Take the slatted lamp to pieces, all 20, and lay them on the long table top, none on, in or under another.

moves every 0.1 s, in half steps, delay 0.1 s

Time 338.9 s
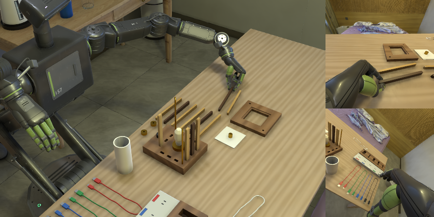C539 R403703469500600500580500440096t515488623i521606624m504606625r487607622l472604602e310679482 L567776617475580445409500541000t515464624i516444625m506455562r489457556l478458551e485722668

Lt500507500i499492500m500501505r500501504l501502503
Lt500504500m500501504l500501503
Li499496500m500501507r501502507l500501504
Lt500502500i499497500m500500504r500500504l500501502
L497492499m500499504r500500504l501502504
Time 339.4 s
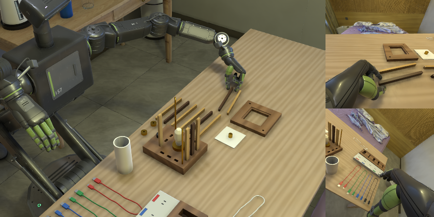C539 R403703469500600500580500440096t515488623i521606624m504606625r487607622l472604602e310679482 L567776617475580445409500541009t515470624i515436625m507456569r490459562l478459555e485722668

L497482499m500500502r500500502l501501504
L498466501m500500502r500500502
L499456498m500500502r500500502
L499468498m500500502l500500501
Lr500501501
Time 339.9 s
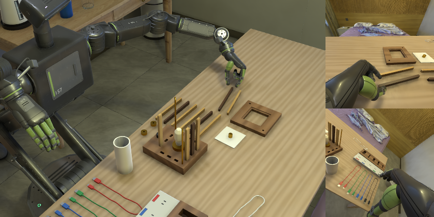C539 R403703469500600500580500440096t515488623i521606624m504606625r487607622l472604602e310679482 L567769617475580445409500541012t515472624i515434625m507456572r490459565l479461559e485720670

L498498501m500500502
hold
L497494497
L490482487504502498500
L481468475509502496500
L467448462514504492500
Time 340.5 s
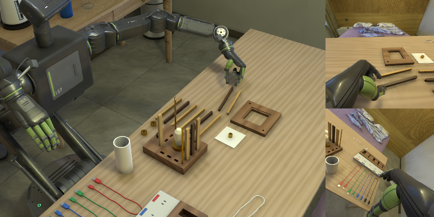C539 R403703469500600500580500440096t515488623i521606624m504606625r487607622l472604602e310679482 L565766616475581447409500542012t515472624i515434625m507456574r490460566l478461560e484719671

L455434449518504491500
L451426444520504490500
L452428446520506492500
L451430444520506492500
L450436441520506490500
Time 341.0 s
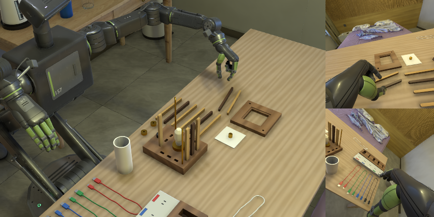C539 R403703469500600500580500440096t515488623i521606624m504606625r487607622l472604602e310679482 L554749603481591463411500545012t515472624i515434625m507456574r490460566l478461560e480713676

L446444436520504490500
L443452430518504491500
L441456429518506491500
L439458430518506491500e519470466
L439458430518504491500
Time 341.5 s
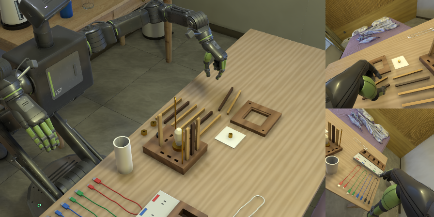C539 R403703469500600500580500440096t515488623i521606624m504606625r487607622l472604602e310679482 L539736586489597480413500549012t515472624i515434625m507456574r490460566l478461560e483708672

L440458432518504491500
L440458432517506489500
L440460432517506489500
L441458429518504491500
L441458429518504491500e515446420
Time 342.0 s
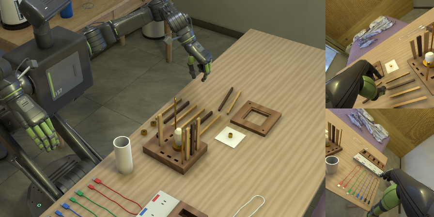C539 R403703469500600500580500440096t515488623i521606624m504606625r487607622l472604602e311679482 L523725568499600496415501553012t515472624i515434625m507456574r490460566l478461560e489699658

L439460430518504491500
L437464431518504491500
L438476428517506489500
L437488426519506488500e488454403
L438498424520506485500
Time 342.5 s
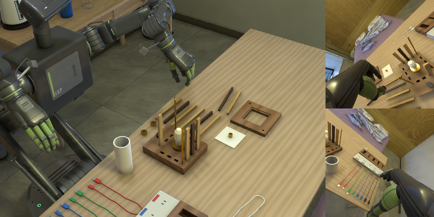C539 R403703468500600500580500440096t515488623i521606624m504606625r487607622l472604602e311679482 L507717549509599513418500557012t515472624i515434625m507456574r490460566l478461560e491685635

L438504424520506485500
L438508424520506485500
L441512425520504485500e461476390
L450522436518504486500
L458534450513504490500
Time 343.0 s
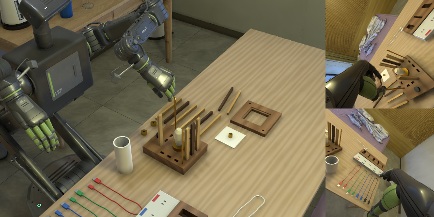C539 R403703468500600500580500440096t515488623i521606624m504606625r487607622l472604602e311679482 L491719529523592531420500560012t515472624i515434625m507456574r490460566l478461560e484676605

L477544475507502495500
L493540494
L501524502
hold
L499498503
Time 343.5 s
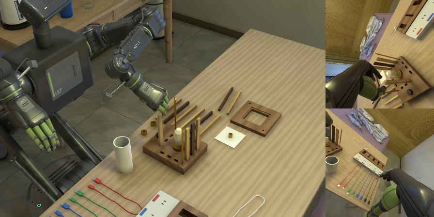C539 R403703468500600500580500440096t515488623i521606624m504606625r487607622l472604602e311679482 L487728524527590535421500561012t515472624i515434625m507456574r490460566l478461560e481679594

hold
hold
hold
L502498506
hold
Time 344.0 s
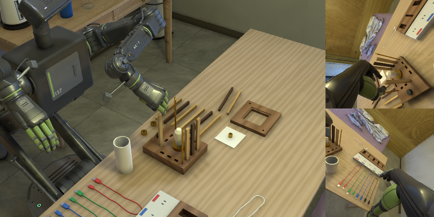C539 R403703468500600500580500440096t515488623i521606624m504606625r487607622l472604602e311679482 L487728524527590535421500561012t515472624i515434625m507456574r490460566l478461560e481679595

L502498504
hold
hold
L502508504
L502518504i500501500
L501524502t501495499i501506499m499500499r500500499l500500499
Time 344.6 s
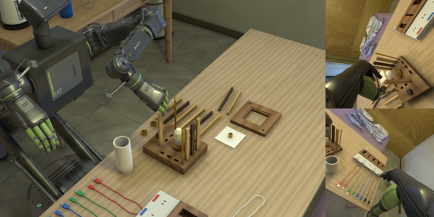C539 R403703468500600500580500440096t515488623i521606624m504606625r487607622l472604602e311679482 L487729524527590535421500561012t515472624i515434625m507456574r490460566l478461560e481679595

L499522503t500496500i500504500m499500500r500500501l501500500
L499518503t501496499i501504499r500500499e499502498
L499512503t500499501i500500501r500500501
Lt500497500i501505499r500500499
Lt500500501i500500501r500500501
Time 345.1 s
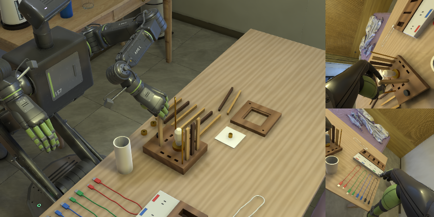C539 R403703468500600500580500440096t515488623i521606624m504606625r487607622l472604602e311679482 L487734524527590535421500561006t515468624i516438625m506456574r490460566l479461559e482681594

L501498502t500496499i500505499m500500499r500500499l500500499
Lt500497500i500503500m500501500r500500501l499500500
Lt499496500i500505500r500499500
Lm500500501r500500501l500500501
Lt500499500i500501500
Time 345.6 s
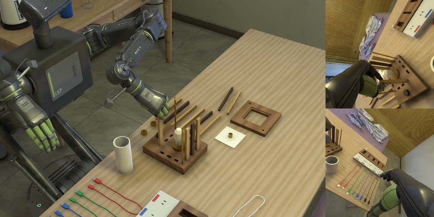C539 R403703468500600500580500440096t515488623i521606624m504606625r487607622l472604602e311679482 L487734524527590535421500561000t515464624i516443626m506457574r490460566l478461559e482681594

Lt501493498i501507497m500500498r500500498l501500499
Lt502486495i502513494m500500497r500500497l501500497
Lt502484494i503515493m500500497r500500497
Lt502484494i503515494m500500497r500500497l501500497
Lm500500497r500500497
L499494503m500500497r500500497l500500498
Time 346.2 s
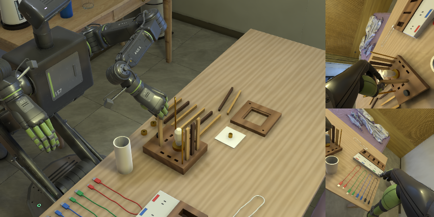C539 R403703468500600500580500440096t515488623i521606624m504606625r487607622l472604602e311679482 L487734524527590535421500561000t515463624i517445625m506456571r490460563l479461557e482681594

L499488503m500500497r500500497l500500498
L499480503
L500476504m500500497r500499497l500499498
L500472504
L499468503m500500497r500499498l500499498
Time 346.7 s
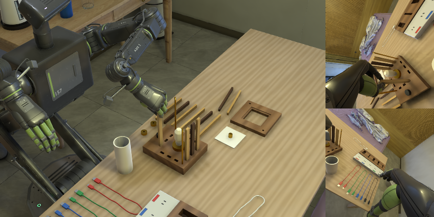C539 R403703468500600500580500440096t515488623i521606624m504606625r487607622l472604602e311679482 L487731524527590535421500561000t516462624i518445625m506456567r490460559l479460554e482680595

L495462504
L490460513m500499498r500499499l500499499
L480464536500498500500
L472468559500496500500e493462542
L485480575498496501500t503485495r499499499l500499499e497458562
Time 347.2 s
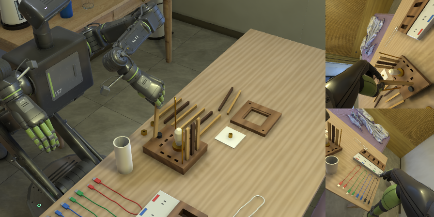C539 R403703468500600500580500440096t515488623i521606624m504606625r487607622l472604602e311679482 L485722527527590535421500561000t515462624i518445625m506455563r490458557l478459551e481676598

L507492579497496503500
L533500581494494507500
L552502580492494507500e528516594
L561502579492496506500
L562500576492496506500
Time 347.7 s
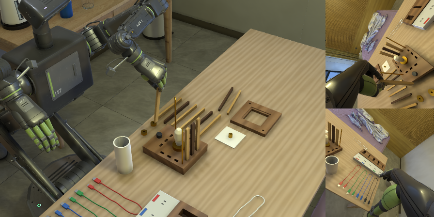C539 R403703468500600500580500440096t515488623i521606624m504606625r487607622l472604602e311679482 L489720548522592532418500557000t515462624i518445625m506455563r490458556l478458551e485673619

L562502576490496508500
L563506576489496509500
L565512575481494512500
L566516572474494515500t504485495r500499500
L568518571470496517500
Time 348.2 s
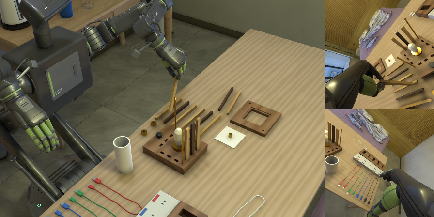C539 R403703468500600500580500440096t515488623i521606624m504606625r487607622l472604602e310679482 L505722567513597521416500554000t515462624i518445625m506455563r490458556l478458551e488684647

L567520570469496519500
L567520568469494519500
L566520566470494517500
L564522567470496517500
L564526567472496516500
